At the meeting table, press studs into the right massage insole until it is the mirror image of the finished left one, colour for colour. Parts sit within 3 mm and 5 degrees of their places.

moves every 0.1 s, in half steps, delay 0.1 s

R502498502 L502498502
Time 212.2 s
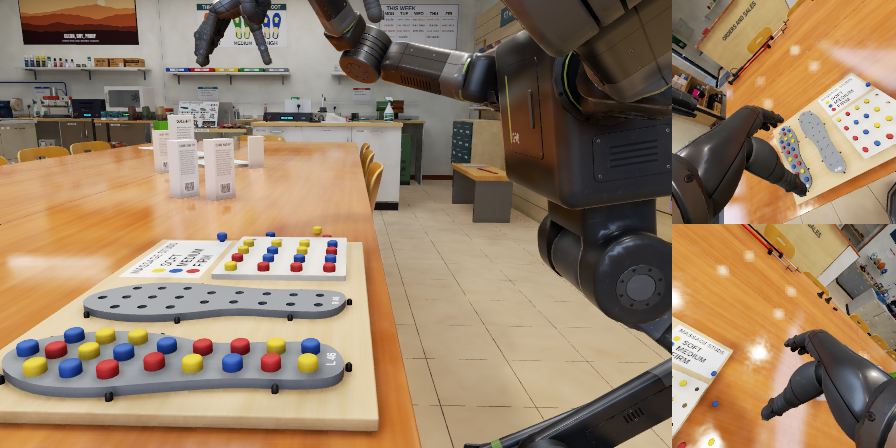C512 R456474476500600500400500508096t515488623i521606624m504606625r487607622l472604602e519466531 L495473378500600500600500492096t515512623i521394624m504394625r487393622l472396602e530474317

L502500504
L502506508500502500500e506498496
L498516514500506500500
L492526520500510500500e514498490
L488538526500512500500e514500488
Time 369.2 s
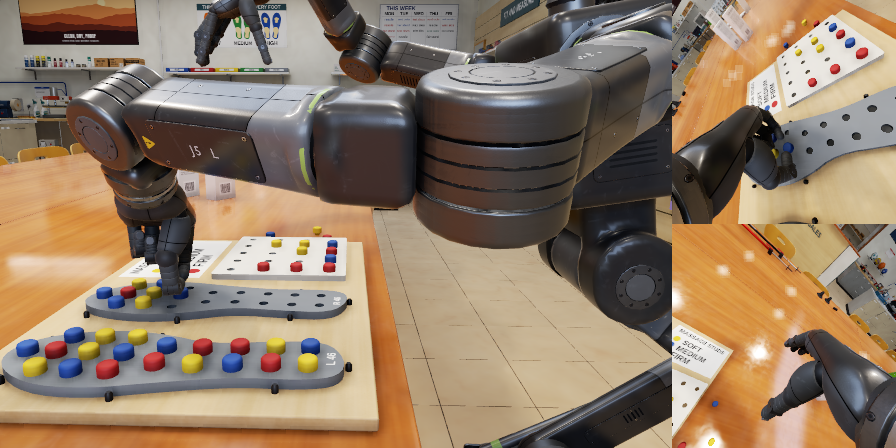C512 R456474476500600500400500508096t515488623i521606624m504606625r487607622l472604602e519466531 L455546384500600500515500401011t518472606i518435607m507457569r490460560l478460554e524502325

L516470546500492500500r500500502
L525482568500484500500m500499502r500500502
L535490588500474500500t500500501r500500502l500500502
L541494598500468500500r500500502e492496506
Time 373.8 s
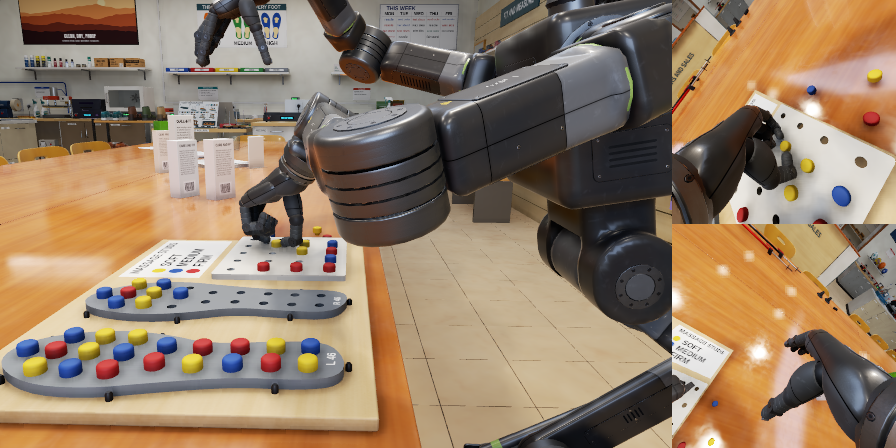C512 R456474476500600500400500508096t515488623i521606624m504606625r487607622l472604602e519466531 L477550438500600500586500449012t518472607i518435608m507456574r490460566l479461559e510509348

hold
Lt500495499i501505500
L504500500
Lt500495500i501505500
Li500502500
Lt500501499i500502499
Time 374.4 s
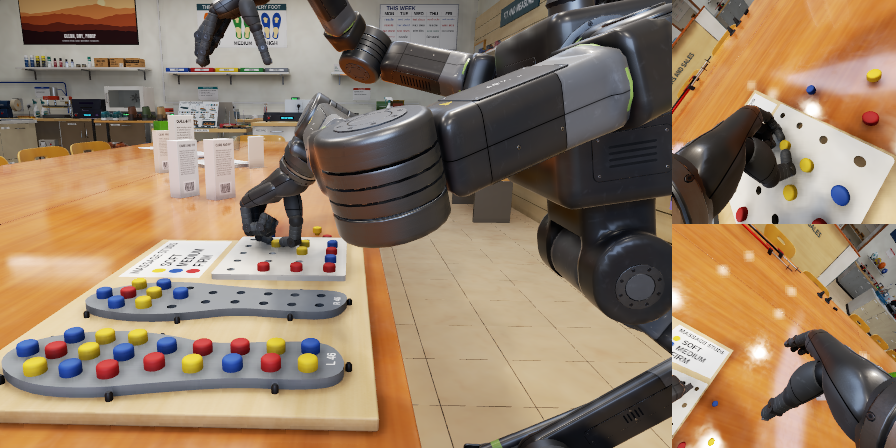C512 R456474476500600500400500508096t515488623i521606624m504606625r487607622l472604602e519466531 L477550438500600500586500449005t518468606i519439608m507456574r490460566l479461559e510509348

Lt500498498i500505497m500500497r500500497l500500498
Lt501495497i501507496l501500497
Li501506497m500500497r500500497
Lt500493497i501507497m500500497r500500497l501499498
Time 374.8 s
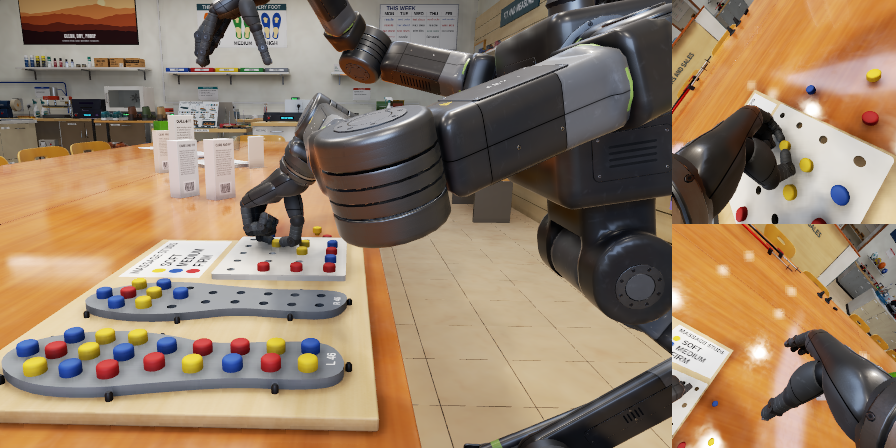C512 R456474476500600500400500508096t515488623i521606624m504606625r487607622l472604602e519466531 L477550438500600500586500449004t518468606i518440607m507456572r490460564l479461558e510509348

Lm500500497l501500498
Li501508497m500500497r500500497l500500498
Lm500500497l500500498
Lm500500497r500499497l500500498
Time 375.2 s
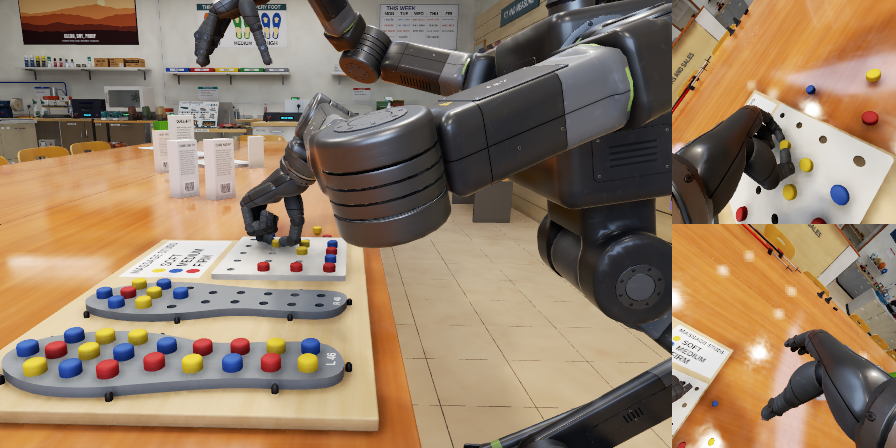C512 R456474476500600500400500508096t515488623i521606624m504606625r487607622l472604602e519466531 L477550438500600500586500449004t517467606i518440607m507456568r490460561l479460555e510509348

hold
Lt501494497m500500497r500499498l500499498
hold
hold
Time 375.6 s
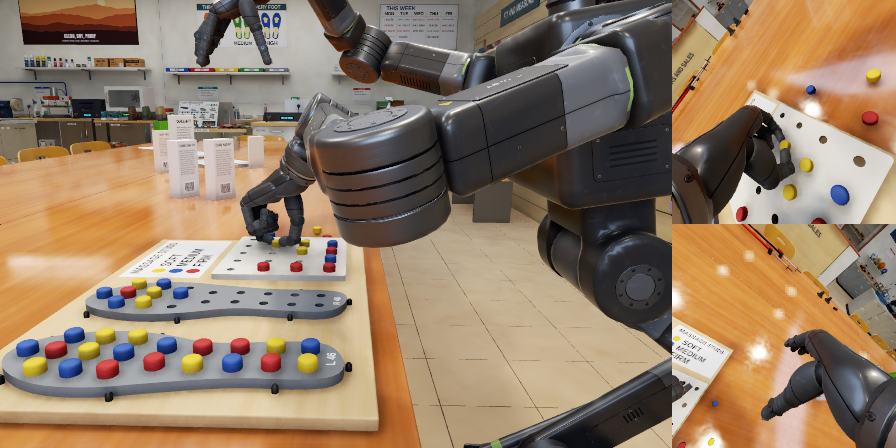C512 R456474476500600500400500508096t515488623i521606624m504606625r487607622l472604602e519466531 L477550438500600500586500449004t518467606i518440608m507456565r490459558l479460553e510509348

L500496500m500499499r500499499l500499499
L500492500
L500484500
L502478500r500499499
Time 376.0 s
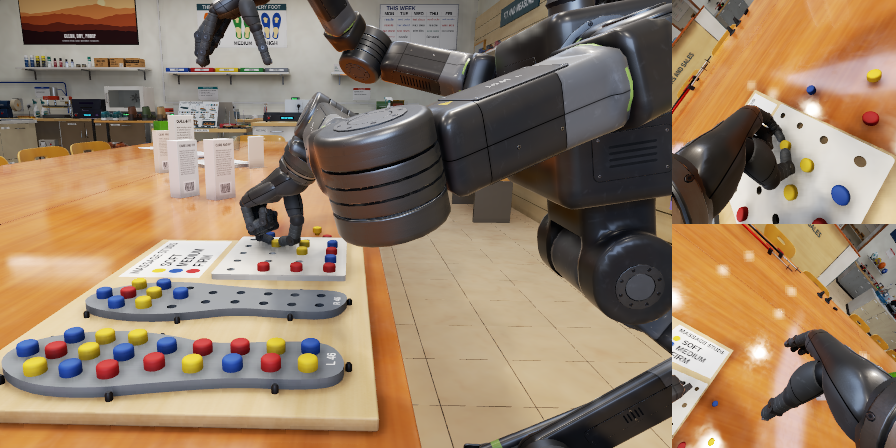C512 R456474476500600500400500508096t515488623i521606624m504606625r487607622l472604602e519466531 L477550438500600499586500449004t518467606i518440608m507455563r490458557l478459551e510509348

L502470500
L500466496
L496466482500490500500
L488472462500480500500e504480480
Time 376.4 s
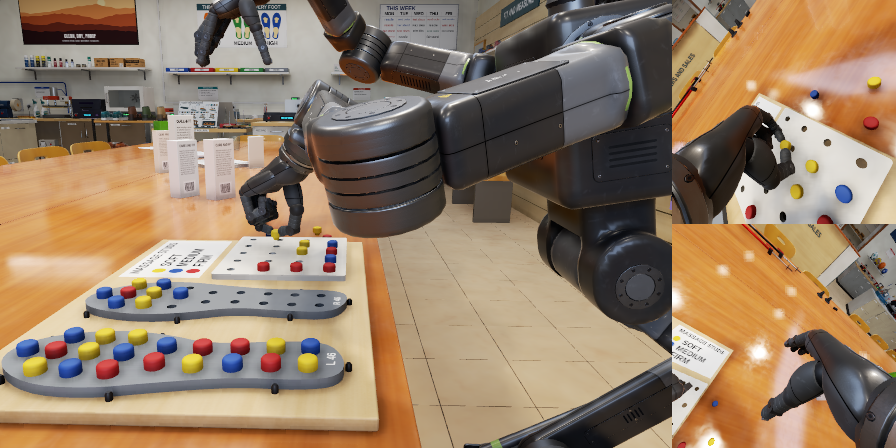C512 R456474476500600500400500508096t515488623i521606624m504606625r487607622l472604602e519466531 L477545438500600500586500449004t518467606i518440608m507455563r490457556l478458551e509507348

L483480440500468500500
L477488422500462500500
L471498404500458500500
L467504394500456500500
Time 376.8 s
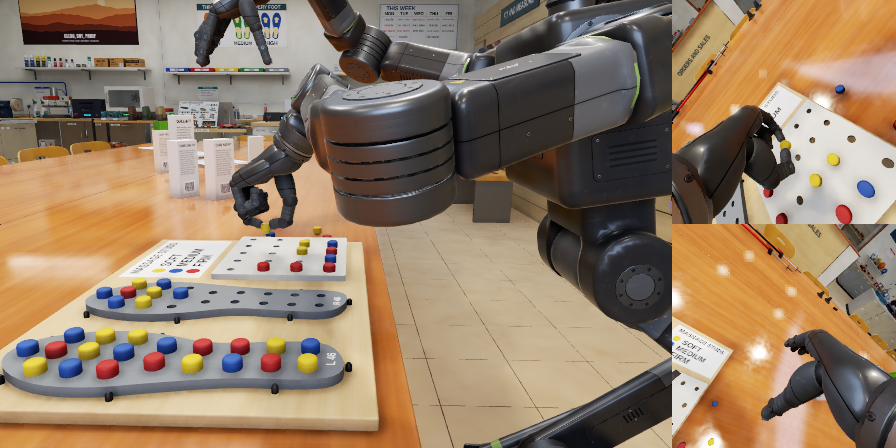C512 R456474476500600500400500508096t515488623i521606624m504606625r487607622l472604602e519466531 L473541428500600500594500466004t518467606i518440608m507455563r490457556l478458551e511504342

L465502386500456500500e539490442
L465498386500456500500
L465494386500456500500
L467498388498456500500
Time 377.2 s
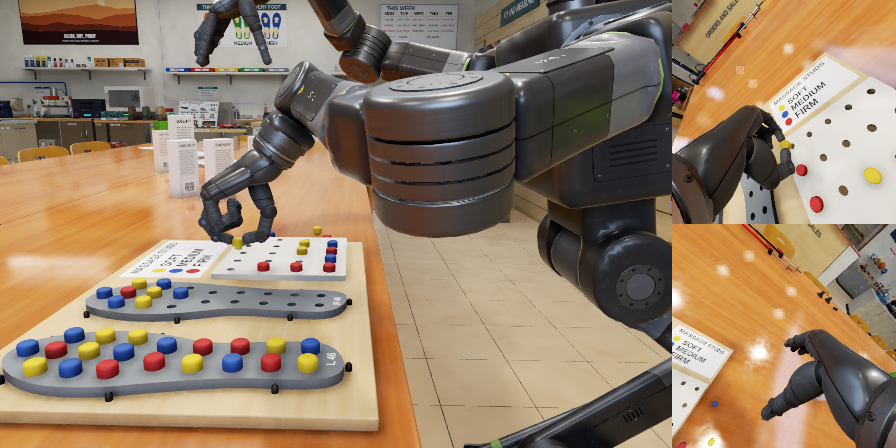C512 R456474476500600500400500508096t515488623i521606624m504606625r487607622l472604602e519466531 L466542407500600500600500494004t518467606i518440608m507455563r490457556l478458551e518503331

L469498398498456500500
L471500410498458500500e518490476
L477500424500456500500
L481500436500456500500
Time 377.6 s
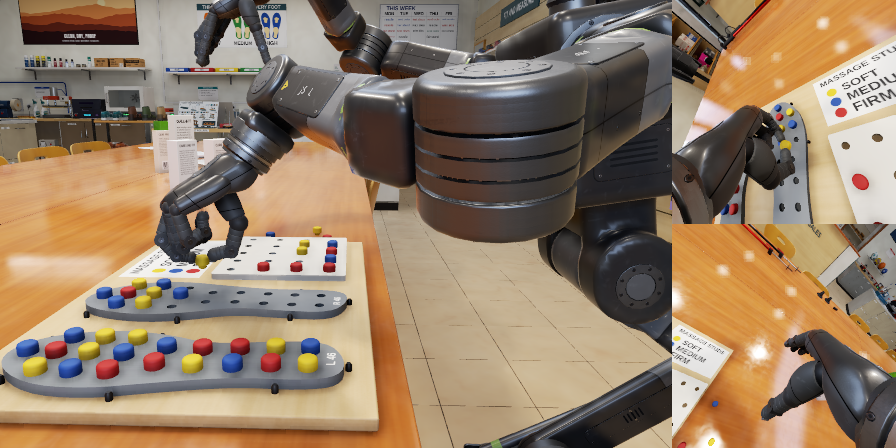C512 R456474476500600500400500508096t515488623i521606624m504606625r487607622l472604602e519466531 L460542387500600500597500523004t518467606i518440608m507455563r490457556l478458551e524501324

L486502452498456502500
L490506466498458502500
L494510484498464500500
L496512494500472500500
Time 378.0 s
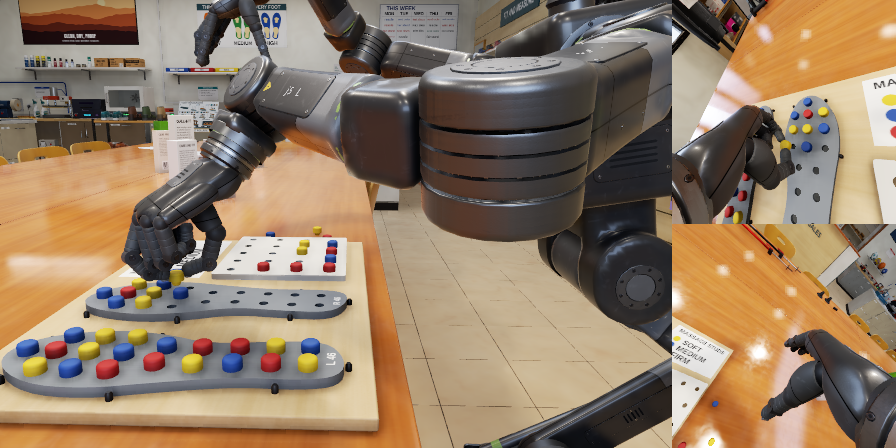C512 R456474476500600500400500508096t515488623i521606624m504606625r487607622l472604602e519466531 L457543376500600500586500550004t518467606i518440608m507455563r490457556l478458551e524502324

L500510500500484500500
L502508500
L502504500498498500500
L502502502
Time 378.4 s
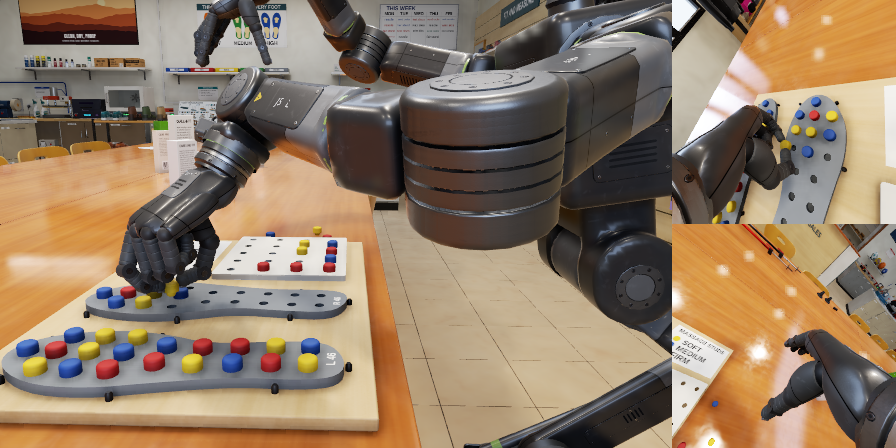C512 R456474476500600500400500508096t515488623i521606624m504606625r487607622l472604602e519466531 L456545375500600500579500561004t518467606i518440608m507455563r490457556l478458551e523503326

hold
L504498502
L504496502
hold
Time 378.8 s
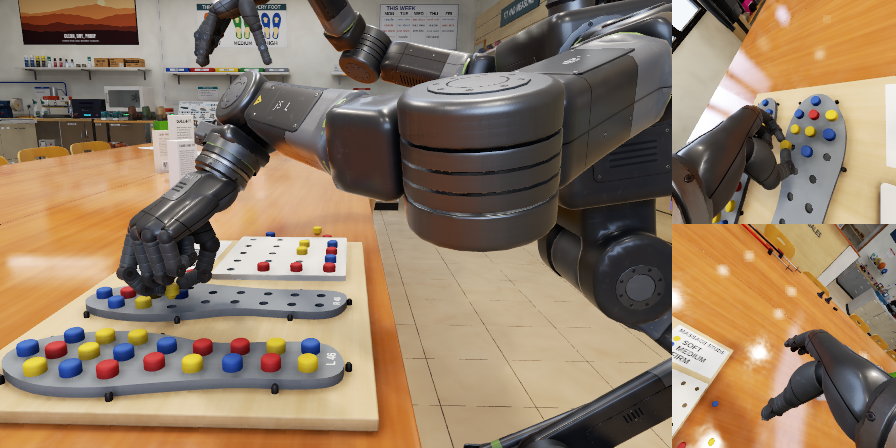C512 R456474476500600500400500508096t515488623i521606624m504606625r487607622l472604602e519466531 L456546375500600499579500562004t518467606i518440608m507455563r490457556l478458551e522504327

hold
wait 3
L500502502
L498504502
L498508502
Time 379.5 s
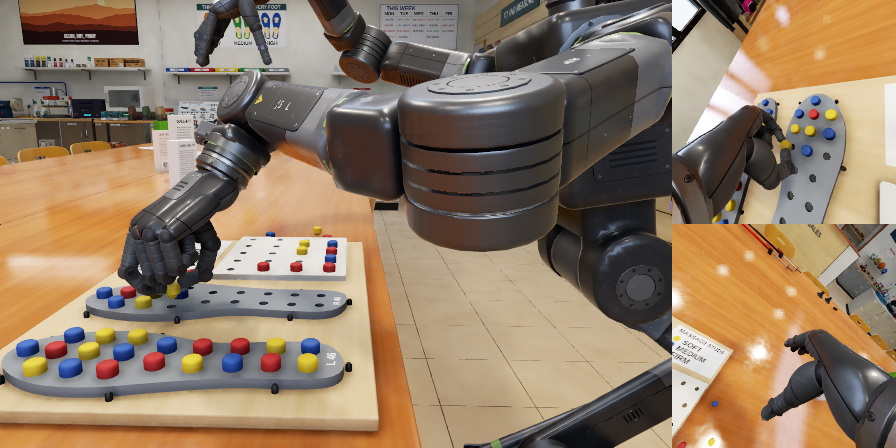C512 R456474476500600500400500508096t515488623i521606624m504606625r487607622l472604602e519466531 L456546375500600499579500562004t518467606i518440608m507455563r490457556l478458551e522504327

L500506500
L500506500
hold
hold
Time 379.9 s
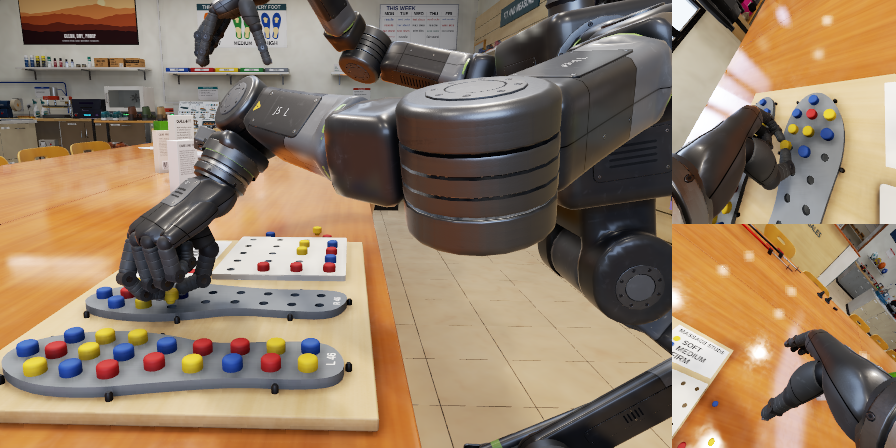C512 R456474476500600500400500508096t515488623i521606624m504606625r487607622l472604602e519466531 L455548375500600499579500562004t518467606i518440608m507455563r490457556l478458551e522504327

L502498502
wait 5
L502500500
hold
L504500500
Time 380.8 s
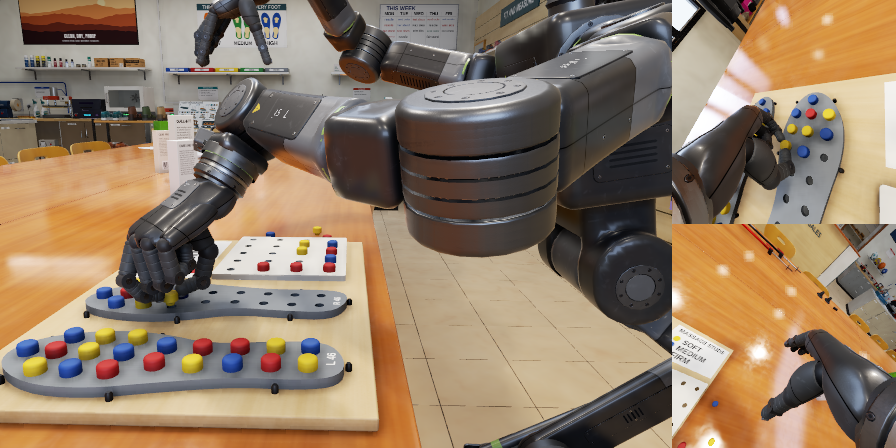C512 R456474476500600500400500508096t515488623i521606624m504606625r487607622l472604602e519466531 L455548375500600499579500561004t518467606i518440608m507455563r490457556l478458551e522504327

hold
hold
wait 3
Lt500494497
hold
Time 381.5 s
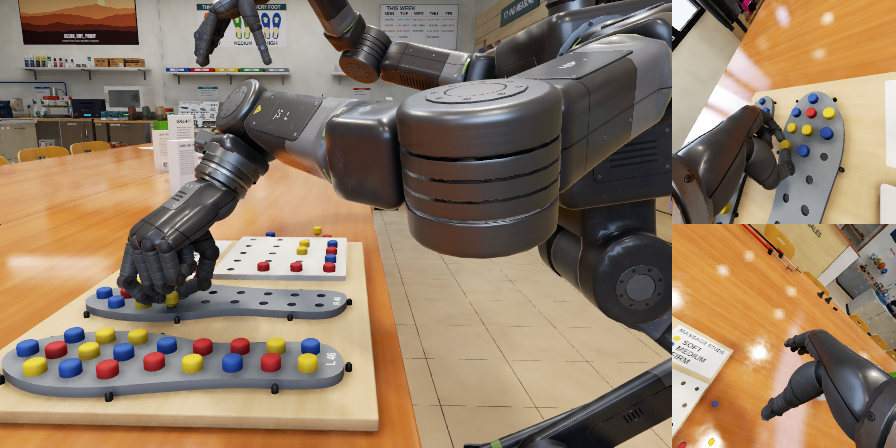C512 R456474476500600500400500508096t515488623i521606624m504606625r487607622l472604602e519466531 L456548375500600499579500562004t518467606i518440608m507455563r490457556l478458551e522505327

hold
hold
L502500500
L502502500
L502504500
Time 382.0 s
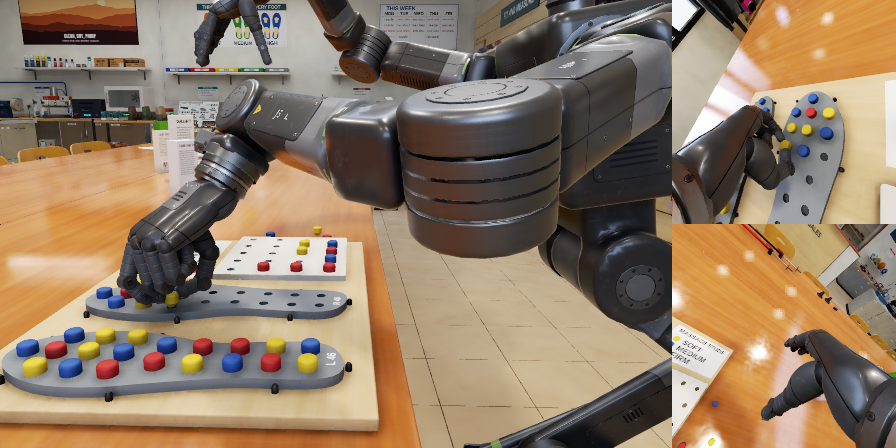C512 R456474476500600500400500508096t515488623i521606624m504606625r487607622l472604602e519466531 L456548375500600499579500562004t518467606i518440608m507455563r490457556l478458551e522505327

L502504502
L502506502
L500506502
L500506502
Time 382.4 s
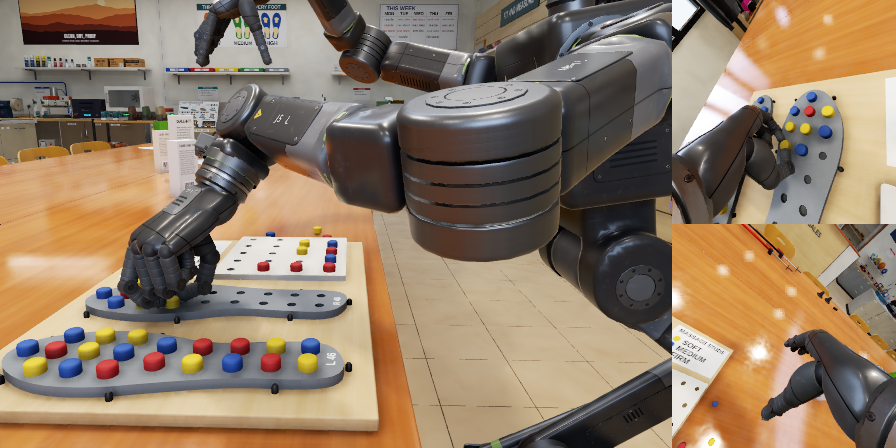C512 R456474476500600500400500508096t515488623i521606624m504606625r487607622l472604602e519466531 L456550375500600499579500562004t518467606i518440608m507455563r490457556l478458551e523505327

L500508502
L500510502
hold
L502510500
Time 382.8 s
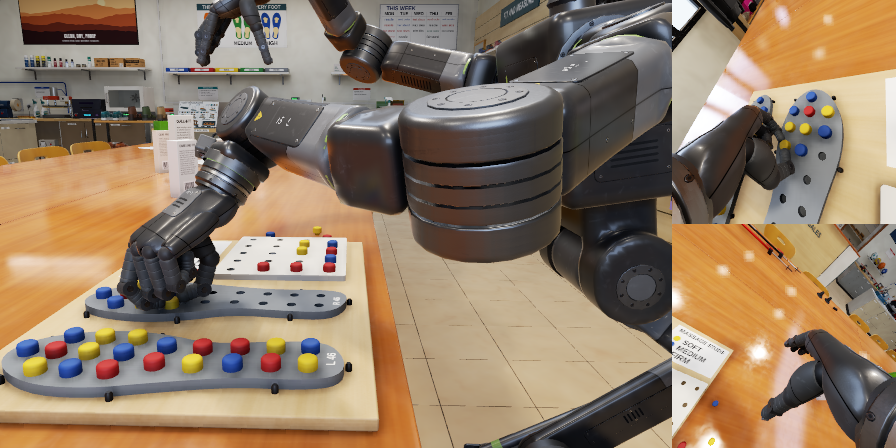C512 R456474476500600500400500508096t515488623i521606624m504606625r487607622l472604602e519466531 L455550375500600499579501562004t517467605i518440608m507455563r490457556l478458551e523506327

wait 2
L502506500t500497499i501505498
L502502500t500500501i500501500
L502500500t500501500i500499500
L502498500t500502500i500498500e500492498
L504496500t500503501i500498500
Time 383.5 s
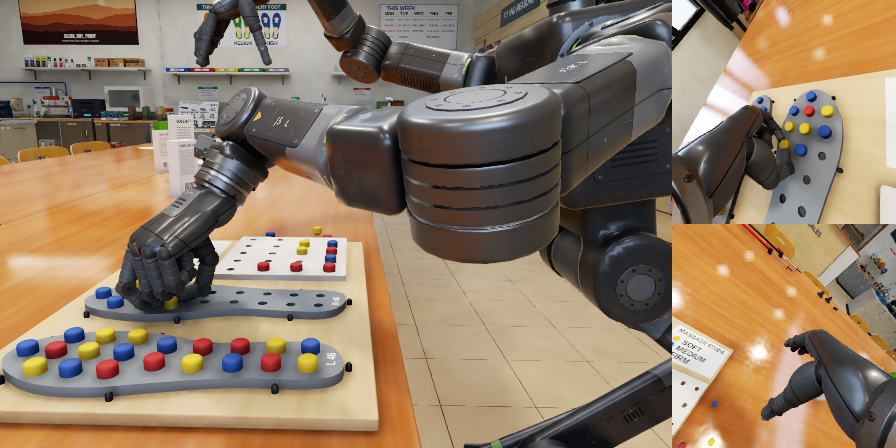C512 R456474476500600500400500508096t515488623i521606624m504606625r487607622l472604602e519466531 L455550375500600499579500562005t517467605i518439608m507455563r490457556l478458551e523506327

L504492500t500504501i500497500
L504490500t500504500
L502484502t500501500i499498500m500501504r500500503l500501503
L502478502m500501506r500501504
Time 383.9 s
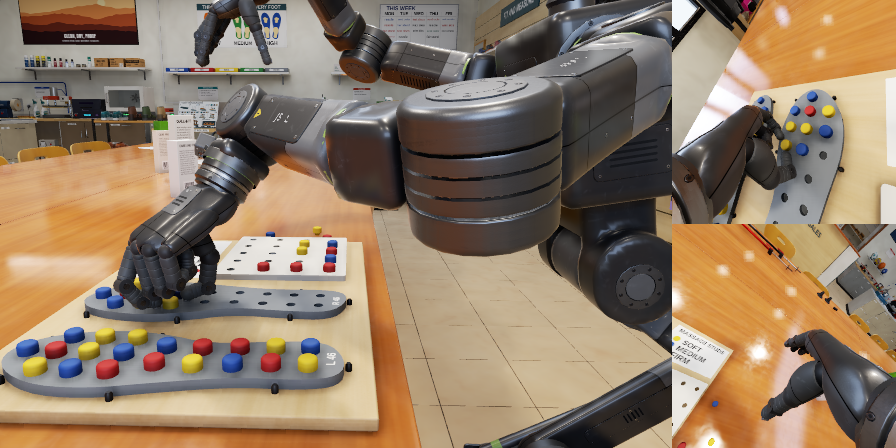C512 R456474476500600500400500508096t515488623i521606624m504606625r487607622l472604602e519466531 L456549375500600499579500562011t517472606i518436608m507455563r490457556l478458551e523504327

L504472504i500499500m500500506r500502507l501502506
L508468512500502500500i500499500m500500506
L516466524500506500500t500501500m500500505r500499503l500500503
L530474544500508500500m500501504r500500502l500500502
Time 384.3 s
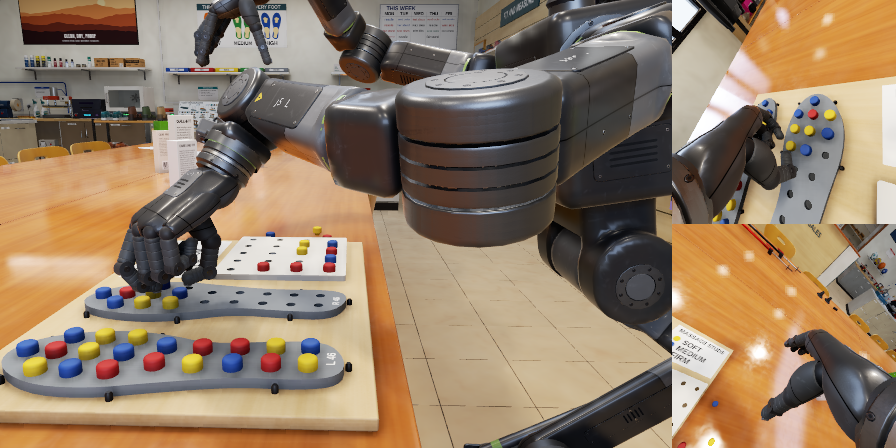C512 R456474476500600500400500508096t515488623i521606624m504606625r487607622l472604602e519466531 L456544376500600500579500561011t517471606i518435608m507456571r490459563l479461557e522503327

L541484560500510500500r500500502l500500502
L549492578500510500500
L553494586500510500500r500501501e470508540
L553498588500510500500r500501501e466500546
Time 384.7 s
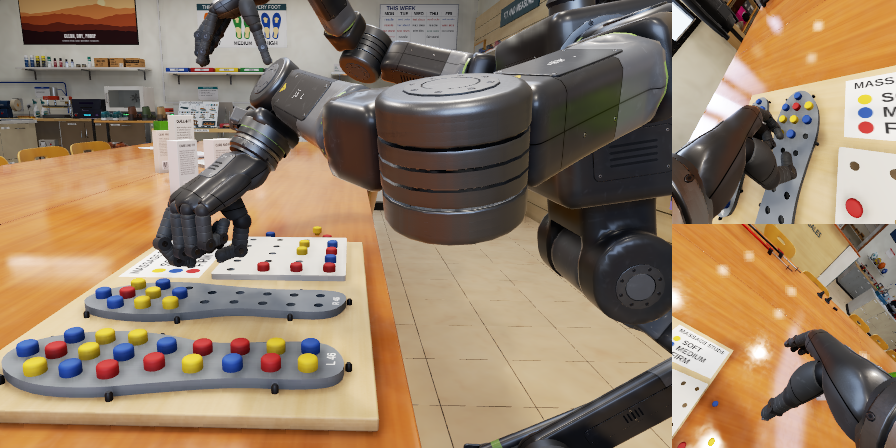C512 R456474476500600500400500508096t515488623i521606624m504606625r487607622l472604602e519466531 L464542389500600500583501556011t517472606i518434608m507457574r490459565l479461559e519504330

L549500582500510500500e466486544
L543502570500510500500e470478538
L538506556500512498500e474476530
L528508542500512498500e480476522
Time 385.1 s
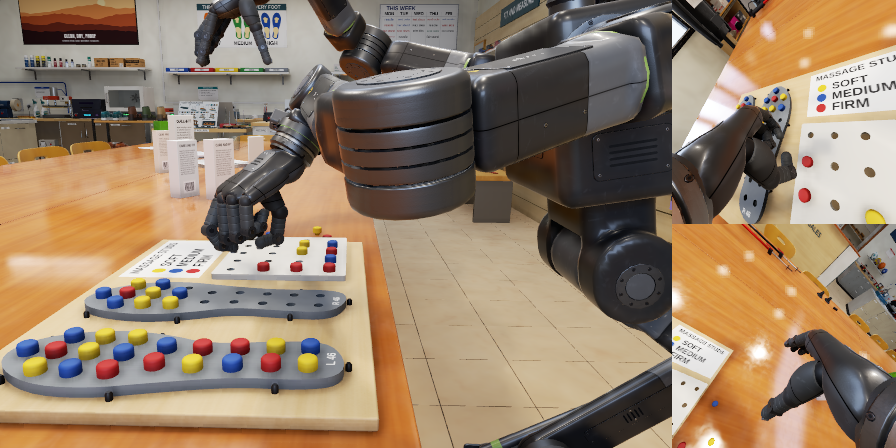C512 R456474476500600500400500508096t515488623i521606624m504606625r487607622l472604602e519466531 L473542403499600499587501550011t517472606i518434608m507457574r490460566l479461559e513502339

L520510532500510498500e486476516
L512510518502508500500
L508512508502508500500
L502512500
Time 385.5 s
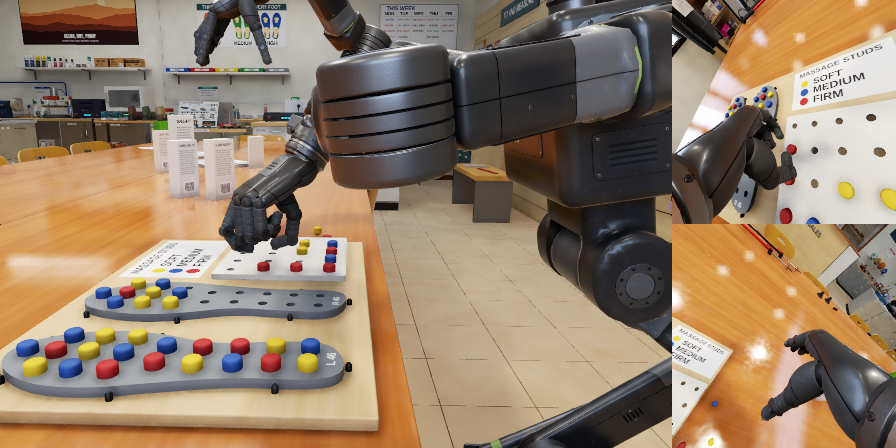C512 R456474476500600500400500508096t515488623i521606624m504606625r487607622l472604602e519466531 L476545409500600500590500544011t517472606i518434608m507457574r490460566l479461559e510498342

L500508498
L500504498
L500502498
hold
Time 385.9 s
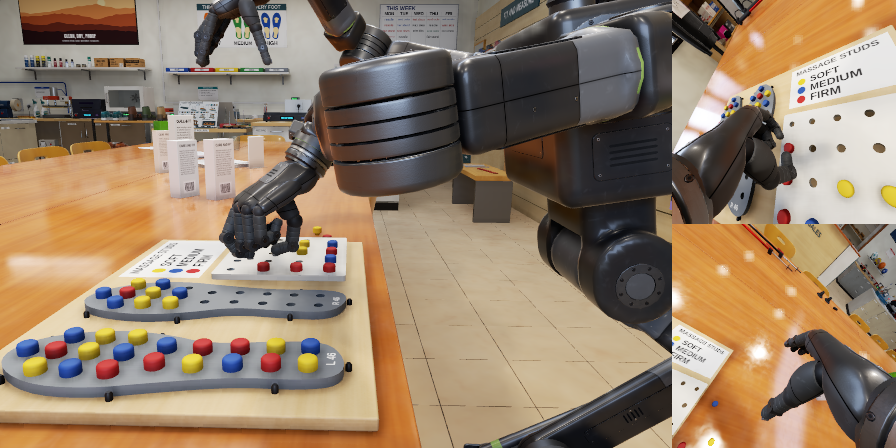C512 R456474476500600500400500508096t515488623i521606624m504606625r487607622l472604602e519466531 L476546409500600500590500543011t517472606i518434608m507457574r490460566l479461559e510499341

L502500500
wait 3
L502500500
L502504498
L502508498
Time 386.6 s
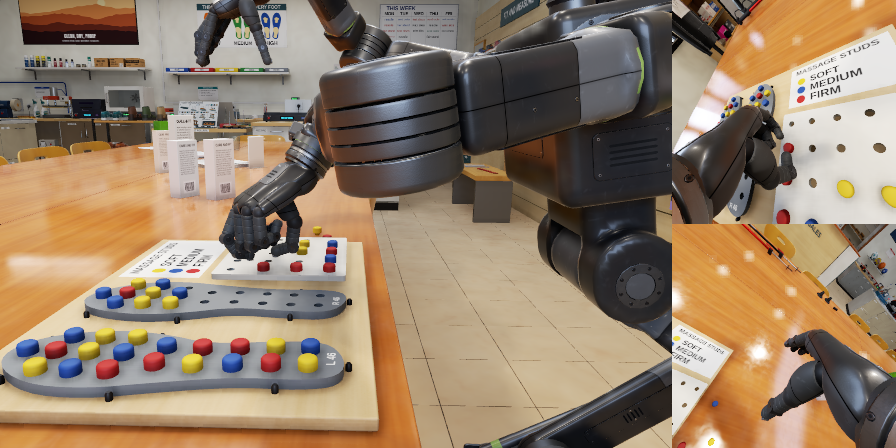C512 R456474476500600500400500508096t515488623i521606624m504606625r487607622l472604602e519466531 L476547409500600500590500543011t517472606i518434608m507457574r490460566l479461559e511499341

L502512498
L502512500
L502510500
hold
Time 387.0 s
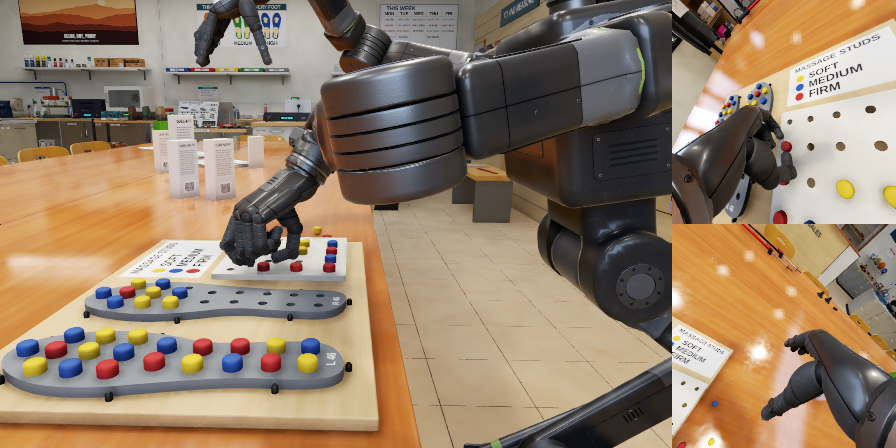C512 R456474476500600500400500508096t515488623i521606624m504606625r487607622l472604602e519466531 L476549409500600500590500543011t517472606i518434608m507457574r490460566l479461559e511500341

L502502500
hold
hold
hold
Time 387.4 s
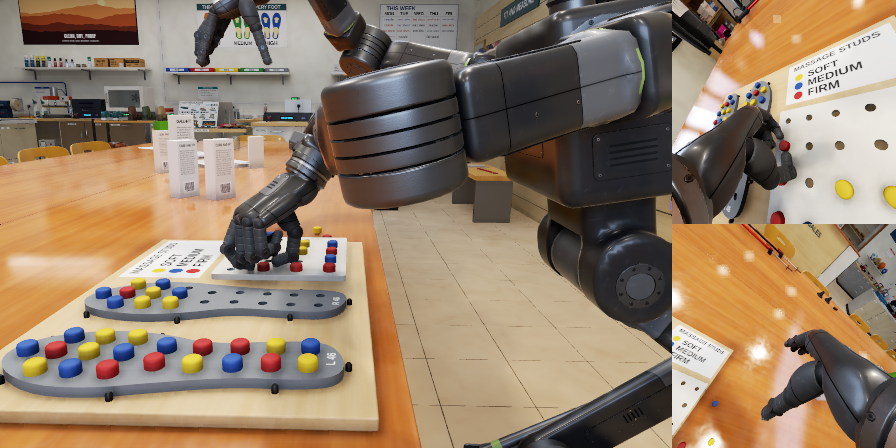C512 R456474476500600500400500508096t515488623i521606624m504606625r487607622l472604602e519466531 L476550409500600500590500543011t517472606i518434608m507457574r490460566l479461559e511501341

Lt500497500i500503500
Lt500495500i500505500
hold
Li501505500
Lt500502500i500501500
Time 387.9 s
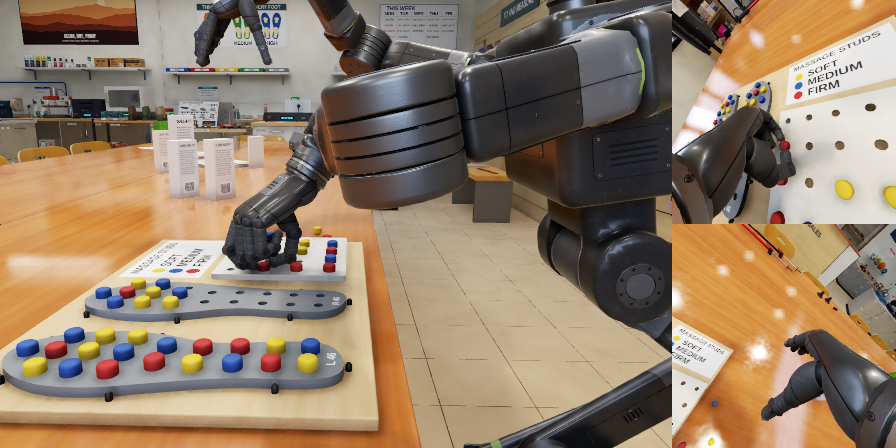C512 R456474476500600500400500508096t515488623i521606624m504606625r487607622l472604602e519466531 L476550409500600500590500543005t517468606i518438608m507457574r490460566l479461559e511501341

Lt500500499i500503498r500500499
Lt501496498i501505497m500500497r500500497l500500498
Lt501494497i501507496l501500497
Li501506497m500500497r500500497
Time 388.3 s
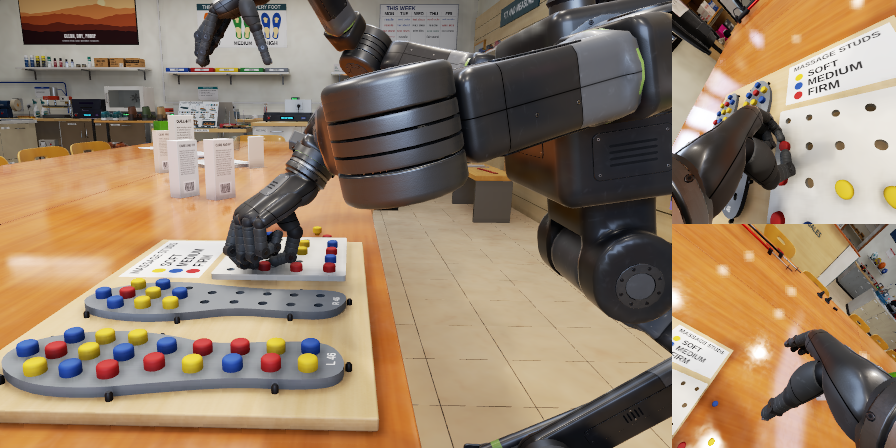C512 R456474476500600500400500508096t515488623i521606624m504606625r487607622l472604602e519466531 L476550409500600500590500543005t518468606i518440607m507457572r490460564l479461558e511501341

Lt500493497i501508497m500500497r500500497l501499498
Lt500496499i501506498m500500497r500500497l500500498
Lt500499500i501504499m500500497r500500497l500500498
Li501504498m500500497l500500498
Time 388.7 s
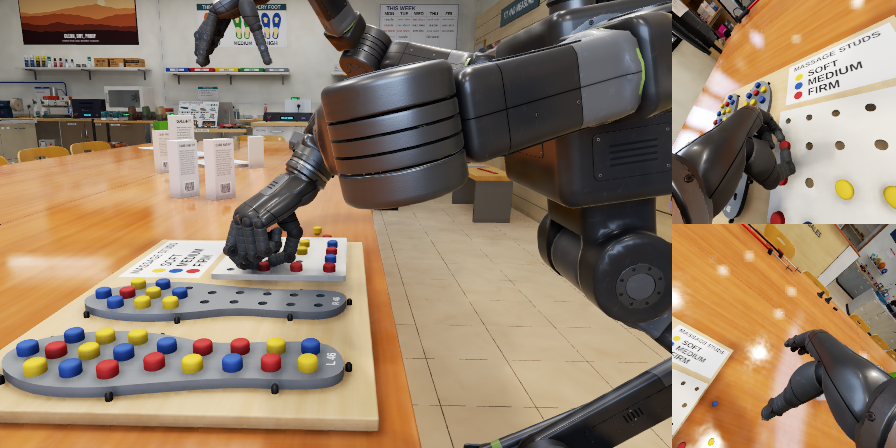C512 R456474476500600500400500508096t515488623i521606624m504606625r487607622l472604602e519466531 L476550409500600500590500543004t518467606i518440608m507457568r490460561l479460555e511501341

Lt499499499r500499498l500499498
Lm500499498
hold
Lr499498499
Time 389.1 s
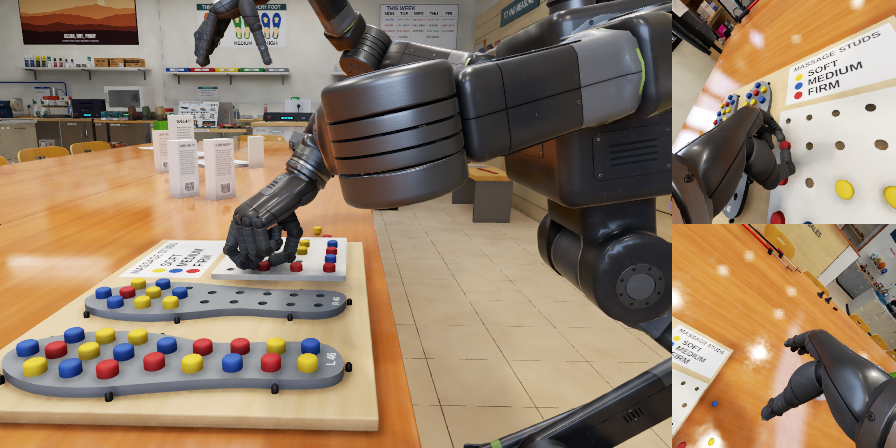C512 R456474476500600500400500508096t515488623i521606624m504606625r487607622l472604602e519466531 L476550409500600500590500543004t518467606i518440608m507456565r490459558l479459553e511501341

hold
hold
L502494500
L502492500
L502484500
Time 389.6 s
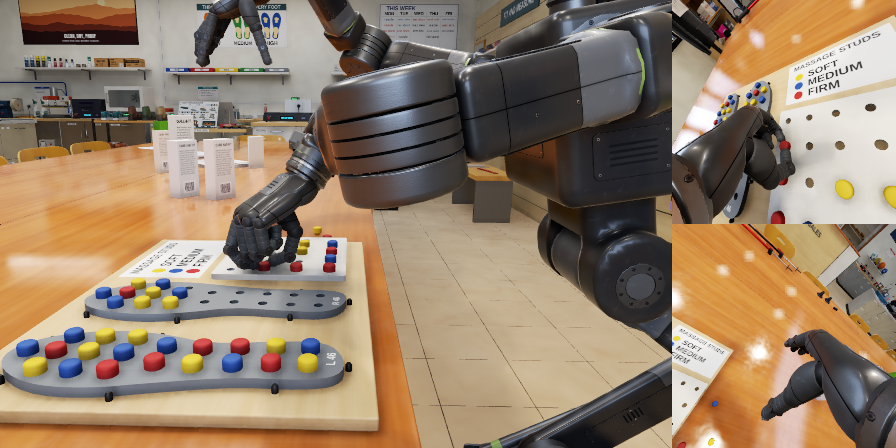C512 R456474476500600500400500508096t515488623i521606624m504606625r487607622l472604602e519466531 L476550409500600500590500543004t518467606i518440608m507456565r490458558l479459553e511501341

L502480500
L500472500e494482502
L500470498
L492470494500510500500
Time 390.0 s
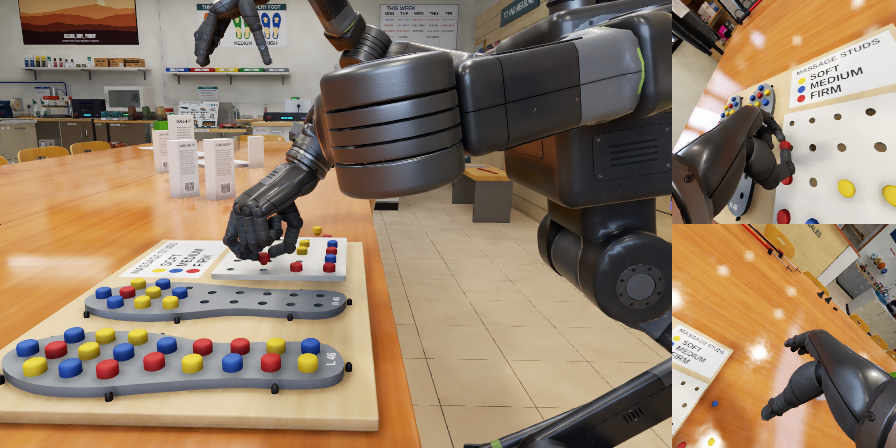C512 R456474476500600500400500508096t515488623i521606624m504606625r487607622l472604602e519466531 L476546409500600500590500543004t518467606i518440608m507456565r490458558l479459553e511499341

L484474488500520500500
L478482482500532500500
L476490478500538500500
L474494476500542500500
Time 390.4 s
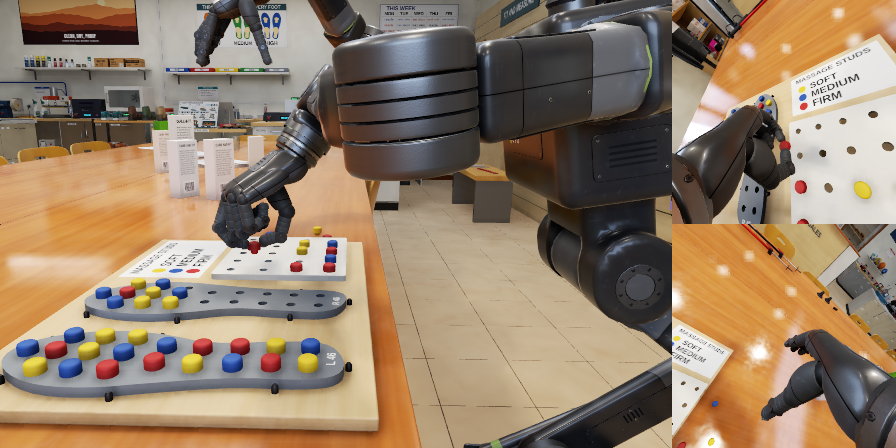C512 R456474476500600500400500508096t515488623i521606624m504606625r487607622l472604602e519466531 L473542406500600500596500529004t518467606i518440608m507456565r490458558l479459553e512496337

L474496474500544502500t500498499i501505497
L474496474500544502500t500497499l500500499e536486452
L474496474500544500500i501506497m500500499r500499499l500499499
L474496476500544500500t500496498i501507497m500499498
